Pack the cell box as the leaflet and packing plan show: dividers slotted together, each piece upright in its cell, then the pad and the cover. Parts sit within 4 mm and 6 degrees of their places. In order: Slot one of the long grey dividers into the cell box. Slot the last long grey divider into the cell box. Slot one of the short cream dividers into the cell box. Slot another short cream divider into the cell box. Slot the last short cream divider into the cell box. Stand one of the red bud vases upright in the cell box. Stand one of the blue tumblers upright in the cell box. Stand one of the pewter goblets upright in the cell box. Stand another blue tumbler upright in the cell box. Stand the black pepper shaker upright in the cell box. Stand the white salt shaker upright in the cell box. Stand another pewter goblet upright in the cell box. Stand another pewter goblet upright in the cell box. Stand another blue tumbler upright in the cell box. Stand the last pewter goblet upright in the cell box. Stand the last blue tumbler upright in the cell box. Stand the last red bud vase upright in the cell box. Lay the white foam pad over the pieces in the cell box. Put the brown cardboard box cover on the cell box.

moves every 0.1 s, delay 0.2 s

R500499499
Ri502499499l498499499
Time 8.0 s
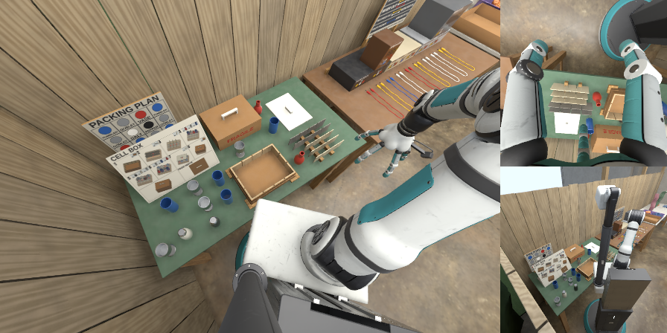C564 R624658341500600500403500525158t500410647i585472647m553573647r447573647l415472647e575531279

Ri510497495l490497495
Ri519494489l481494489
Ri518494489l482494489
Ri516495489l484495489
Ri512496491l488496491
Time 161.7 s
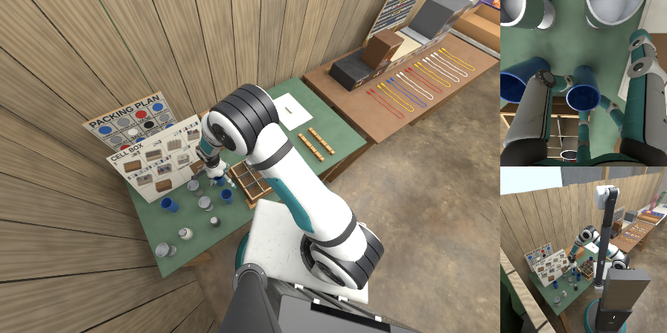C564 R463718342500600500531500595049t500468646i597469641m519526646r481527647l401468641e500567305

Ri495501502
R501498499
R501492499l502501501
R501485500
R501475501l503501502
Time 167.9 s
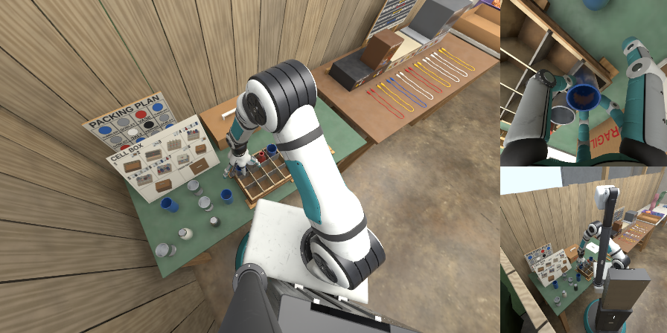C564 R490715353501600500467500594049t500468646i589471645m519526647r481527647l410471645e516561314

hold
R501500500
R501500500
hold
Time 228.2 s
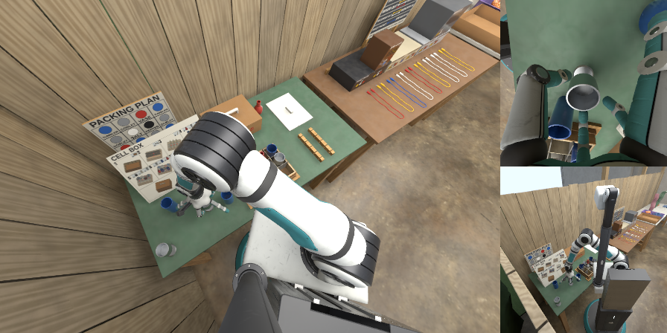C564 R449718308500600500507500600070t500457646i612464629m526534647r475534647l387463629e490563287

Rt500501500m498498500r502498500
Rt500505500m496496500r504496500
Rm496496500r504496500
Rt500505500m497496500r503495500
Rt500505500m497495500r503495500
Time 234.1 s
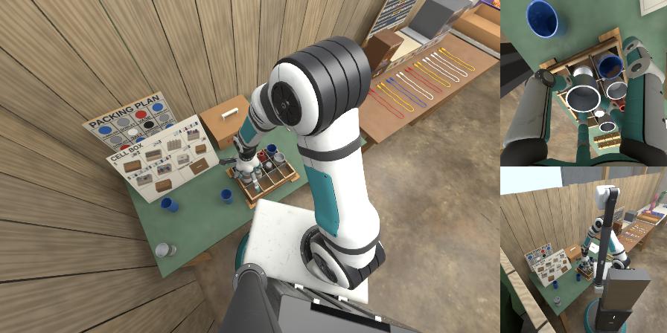C564 R499698339500600499571501571049t500467646i589471645m519526646r480526646l400467640e524545301

R501503499
R501504498
R501505498
R501505499
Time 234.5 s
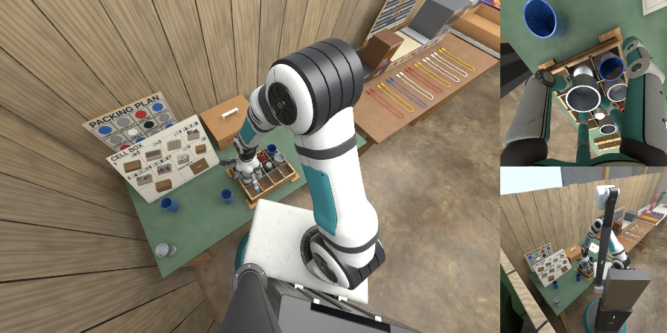C564 R499700339500600499571501571049t500468646i589471645m519526647r480527647l400467640e523546302

R501504500
R501504499
R501504499
R500504499
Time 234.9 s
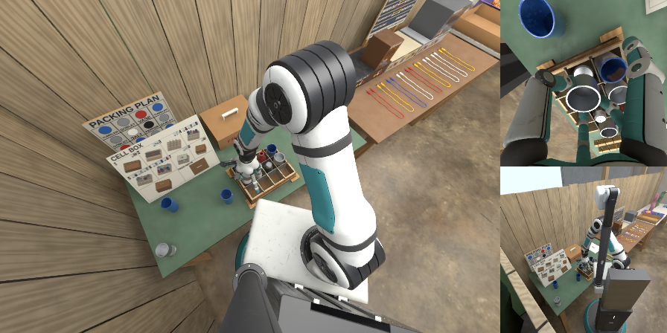C564 R499703339500600499571501571049t500468646i589471645m519526647r480527647l400467640e522548304

R501504500
R501504500
R501504499
R501504498
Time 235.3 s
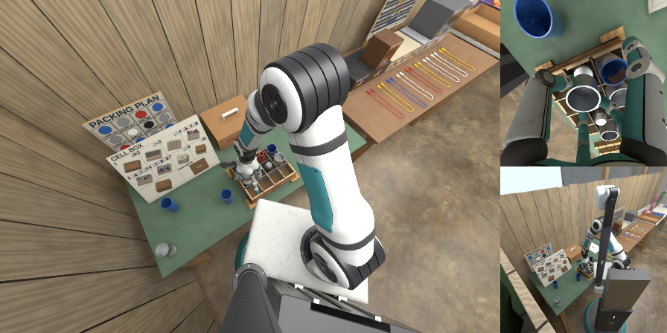C564 R499706340500600499571501571049t500468646i589471645m519526647r480527647l400467640e521550305

R501505498
R501505498
R501504499
R500503499
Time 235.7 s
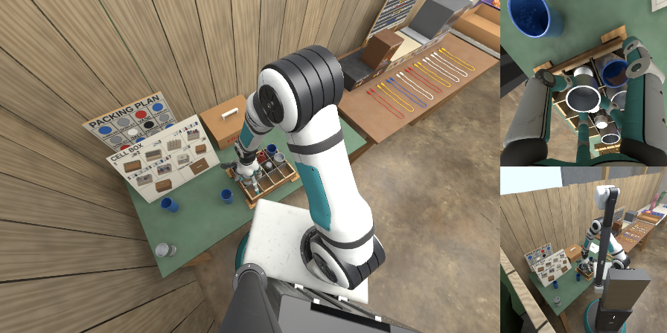C564 R499708339500600499571501571049t500468646i589471645m519526647r480527647l400467640e520551307

R501503498
R501504498
R501504499
R501503500
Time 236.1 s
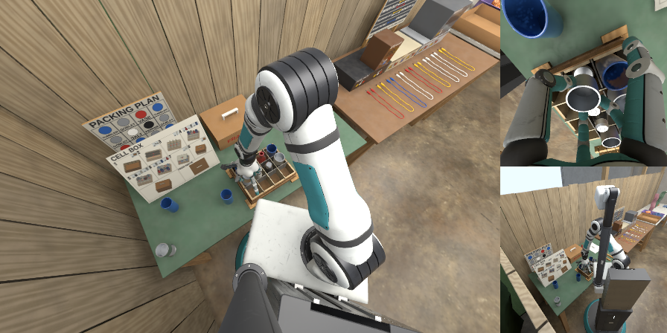C564 R499710339500600499571501571049t500468646i589471645m519526647r480527647l400467640e519553308

R501503499
R501503498
R501504498
R500504499
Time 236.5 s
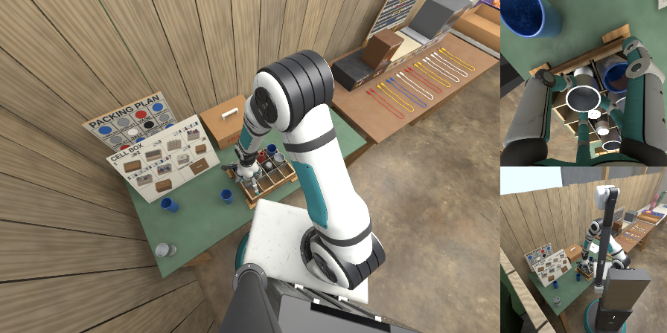C564 R499712339500600499571501571049t500468646i589471645m519526647r480527647l400467640e519554309

R500504499r510490495
R501504499
R501503498
R501502498
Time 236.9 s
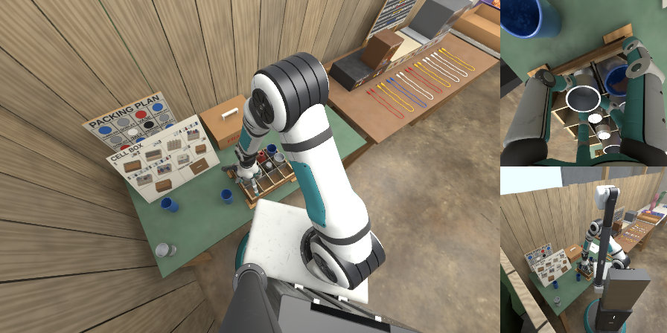C564 R499715339500600499571501571049t500468646i589471645m519526647r480527647l400467640e518556310

hold
R500500499
R500500500
hold
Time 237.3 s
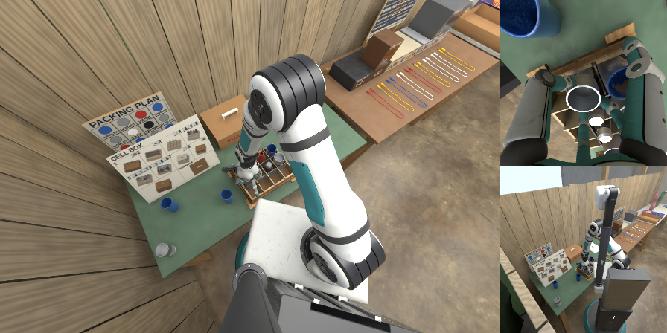C564 R499716339500600499571501571049t500468646i589471645m519526647r480527647l400467640e517557311

R501500499
hold
R501499499
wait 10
Rt500510496m492492496r509491496
Rt500505498m496496498r504496498
Rt500499500m500501500r500500501
Rr500501500
Rm500501500r500501500
Rt500500499m500501500r500501500
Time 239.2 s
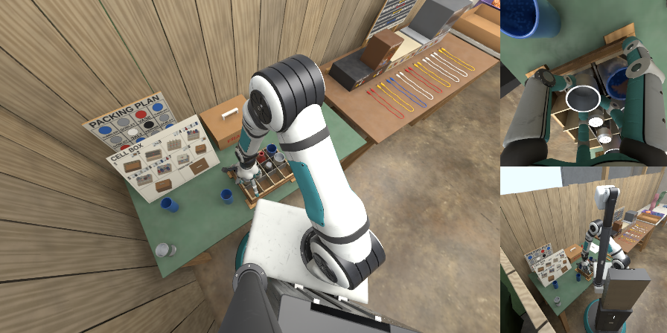C564 R499717339500600499571501571051t500466646i589471645m520527647r480527647l400467640e517558311

Rt500498500m501502500r499502500
Rt500496500m503504500r497504500
Rt500496500m502503500
Ri503499499m502503500l498499499
Rt500499500i512496493l493498495
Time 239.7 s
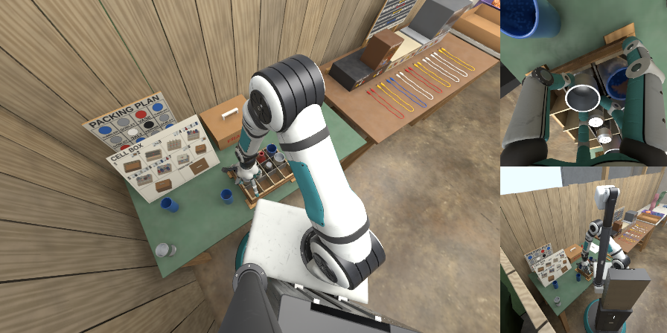C564 R499717339500600499571501571058t500463646i589471645m521530647r478530647l400467640e517558311

Ri516495491l495498496
Ri517495488l490497492
Ri512496491
Ri504499496l493498494
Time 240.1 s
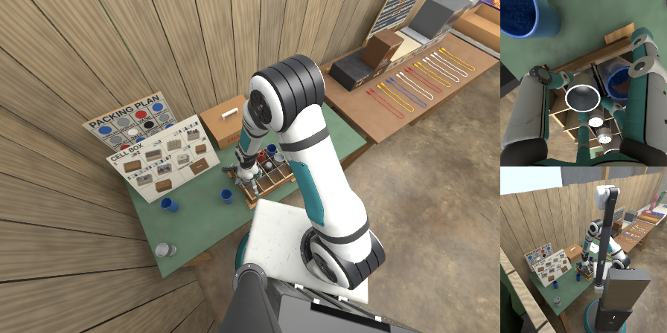C564 R499717339500600499571501571062t500461646i603466638m523532647r477532647l397466638e517558311

Ri505498495l496499496
R501494499i504499496l497499497
R501486500t500499501m501500500l496499497
R500477498t500496501m503503500r498503500
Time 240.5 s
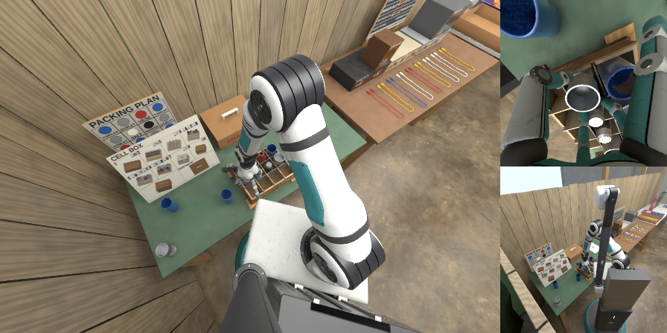C564 R499717339500600499571501571062t500461646i610464632m523532647r477532647l391464632e517558311

R498471495r498503499l497499497
R493475492500496499500t500497500
R489483489500491499500
R487491486500487500500
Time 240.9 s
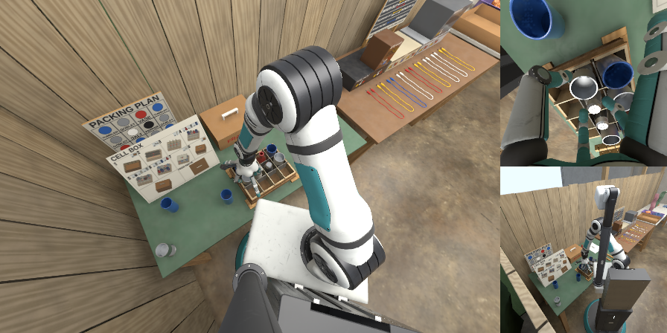C564 R498707338500600500570500571068t500458647i612464629m525534647r475534647l387463629e520551306

R485495485500484500500
R483498484500483500500
R483500483500483500500
R482501482500483501500
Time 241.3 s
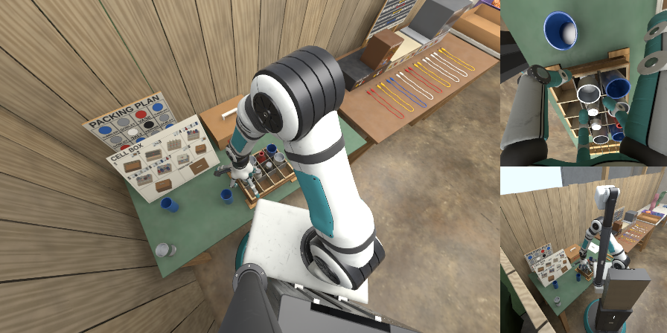C564 R492703333501600500554500584070t500457647i612464629m526535647r475535646l387463629e518548301

R481500481500484501500
R481499481500484500500
R482499481500483500500
R485501484500483500500
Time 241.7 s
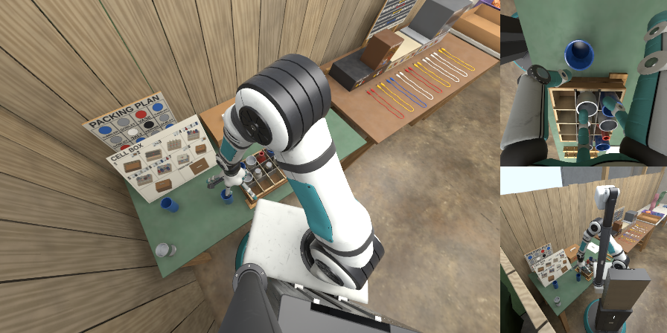C564 R483704326500600500532500595070t500457647i612464629m526535647r475535646l387463629e513548296

R488503488499484500500
R490509490499489500500
R491516490500495501500
R494517493
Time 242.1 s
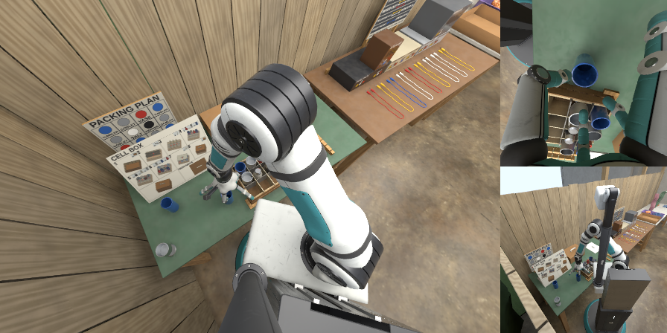C564 R477705320501600500508500600070t500457647i612464629m526535647r475535646l387463629e509549293

R498513497
R500508499500500500500
hold
hold
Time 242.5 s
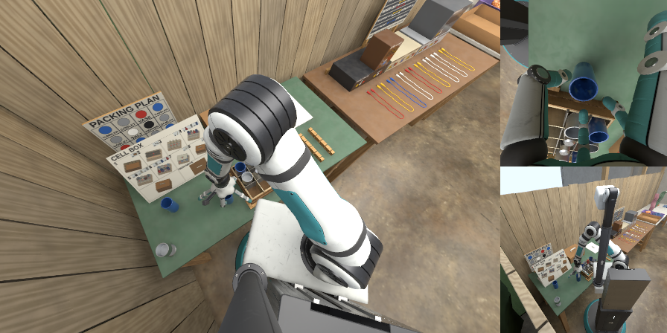C564 R474712318501600500506500600070t500457647i612464629m526535647r475535646l387463629e504553294

hold
hold
R501499500
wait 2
R501500499
R501506500
R501512500
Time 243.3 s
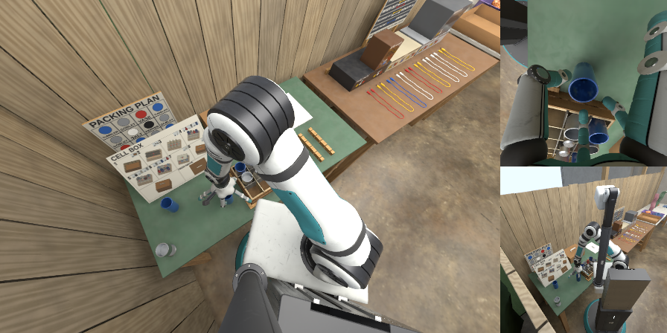C564 R474712318501600500506500600070t500457647i612464629m526535647r475535646l387463629e503554295

R501513500
R501510499
R501506499
hold
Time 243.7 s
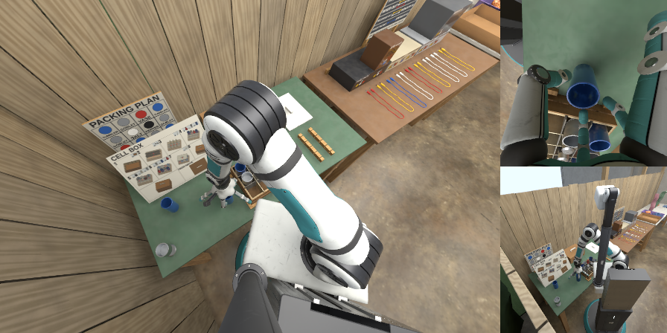C564 R474717318501600500506500600070t500457647i612464629m526535647r475535646l387463629e501557296

hold
Rt500502500m498498500r501499501
Rt500505500m496495500r503496501
Rt500505500r503496500
Rt500505500m496495500r504495500
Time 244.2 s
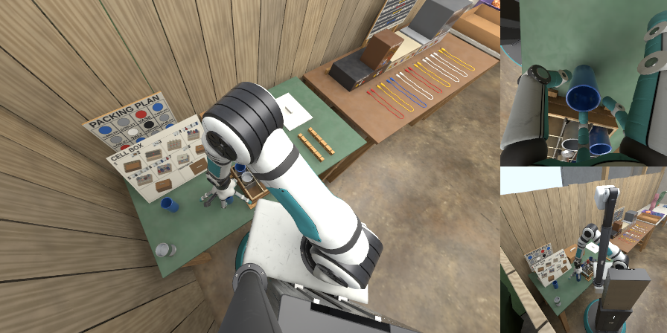C564 R474718318501600500506500600069t500458647i612464629m525534647r475535647l387463629e500559297

Rt500505500m496495500r504495500
Rt500505500m496495500r503495500
Rt500505500m497495500r503495500
Rt500505500m499499500r504495500
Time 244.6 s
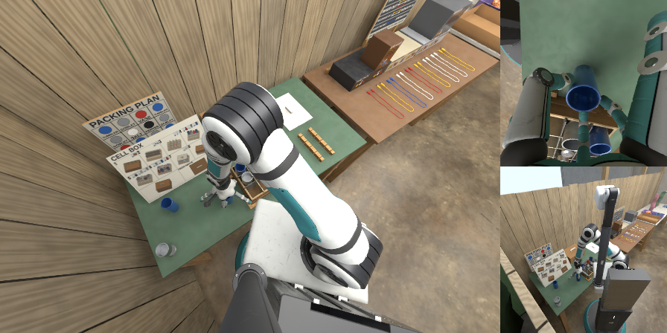C564 R474718318501600500506500600055t500465647i612464629m520528647r479529647l387463629e500559297

Rt500501499m499498499r501499499
Rt500506497i499500501m496494497r503496497l502501502
Rt500511495i495501504m493490495r506492495l506502505
Rt500515494i494502505m491488494r507490495
Ri494502505m492489495l506502505
